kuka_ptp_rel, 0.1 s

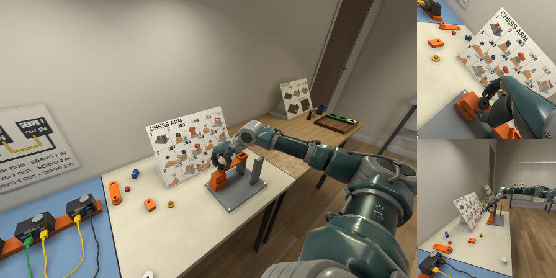R joints 113 101 -114 107 84 -54 1, 442 -461 905, -1 -1 -100, 99 11 -1, 31, tips 15 24 125, 24 70 125, 7 70 125, -10 41 64, -22 40 58. Torso joints 629. Base. Head -44 33. Camera 115 -68 1372, 60 -58 -54, -70 -72 0

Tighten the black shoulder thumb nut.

PTP_REL {A1 -0.10, A2 -1.16, A3 -0.20, A4 -3.14, A5 6.95, A6 -1.69, A7 -11.28}
GRIP(31.2)
